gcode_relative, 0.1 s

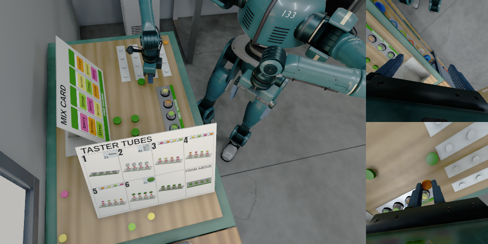R 424 -286 86, 0 0 -100, -81 -59 0, 24. L 396 129 265, 0 0 -100, 0 100 0, 110. Base. Camera 936 207 945, -44 -25 -86, -63 78 9

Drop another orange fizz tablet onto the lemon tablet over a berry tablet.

T1 G91 G1 X-5.2 Y18.8 Z-2.7 A0.0 B0.0 C0.0 S17.6
